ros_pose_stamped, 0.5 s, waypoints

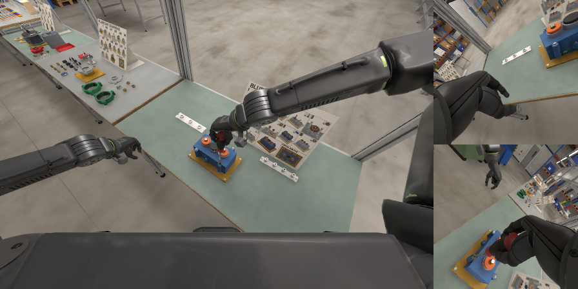R 414 -12 1144, -1 -2 -100, 52 85 -3, 26, tips 12 20 104, 20 58 105, 4 58 105, -8 34 49, -18 34 44. L 421 325 1042, 0 0 -100, -99 17 0, 10, tips 13 -24 105, 13 -56 106, 5 -37 62, -9 -34 55, -18 -33 50. Base. Head 0 56. Camera 124 3 1551, 56 0 -83, 0 -100 0
right_pose: {position: {x: 0.4138, y: -0.0123, z: 1.1436}, orientation: {x: -0.270, y: -0.963, z: 0.013, w: 0.003}}
right_gripper: {position: 0.0257}
right_thumb: {thumb_x: 0.0121, thumb_y: 0.0195, thumb_z: 0.1042}
right_index: {index_x: 0.0195, index_y: 0.0578, index_z: 0.1051}
right_middle: {middle_x: 0.0043, middle_y: 0.0579, middle_z: 0.1048}
right_ring: {ring_x: -0.0080, ring_y: 0.0337, ring_z: 0.0486}
right_little: {little_x: -0.0177, little_y: 0.0342, little_z: 0.0438}
left_pose: {position: {x: 0.4206, y: 0.3247, z: 1.0421}, orientation: {x: 0.645, y: -0.764, z: 0.000, w: 0.001}}
left_gripper: {position: 0.0099}
left_thumb: {thumb_x: 0.0130, thumb_y: -0.0237, thumb_z: 0.1050}
left_index: {index_x: 0.0127, index_y: -0.0557, index_z: 0.1057}
left_middle: {middle_x: 0.0054, middle_y: -0.0367, middle_z: 0.0623}
left_ring: {ring_x: -0.0085, ring_y: -0.0339, ring_z: 0.0553}
left_little: {little_x: -0.0181, little_y: -0.0332, little_z: 0.0497}
base: {forward: 0.0000, left: 0.0000, turn_left: 0.000}
head: {pan: 0.001, tilt: 0.976}

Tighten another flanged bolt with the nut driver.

right_pose: {position: {x: 0.4165, y: -0.0111, z: 1.1443}, orientation: {x: -0.642, y: -0.767, z: 0.002, w: -0.002}}
right_gripper: {position: 0.0112}
right_thumb: {thumb_x: 0.0151, thumb_y: 0.0443, thumb_z: 0.0961}
right_index: {index_x: 0.0181, index_y: 0.0460, index_z: 0.1021}
right_middle: {middle_x: 0.0050, middle_y: 0.0464, middle_z: 0.1004}
right_ring: {ring_x: -0.0080, ring_y: 0.0347, ring_z: 0.0474}
right_little: {little_x: -0.0177, little_y: 0.0351, little_z: 0.0426}
left_pose: {position: {x: 0.4212, y: 0.3243, z: 1.0420}, orientation: {x: 0.645, y: -0.764, z: -0.001, w: 0.001}}
left_gripper: {position: 0.0096}
left_thumb: {thumb_x: 0.0128, thumb_y: -0.0232, thumb_z: 0.1050}
left_index: {index_x: 0.0126, index_y: -0.0554, index_z: 0.1057}
left_middle: {middle_x: 0.0053, middle_y: -0.0360, middle_z: 0.0617}
left_ring: {ring_x: -0.0086, ring_y: -0.0339, ring_z: 0.0550}
left_little: {little_x: -0.0181, little_y: -0.0333, little_z: 0.0497}
base: {forward: 0.0000, left: -0.0001, turn_left: 0.000}
head: {pan: -0.002, tilt: 0.976}
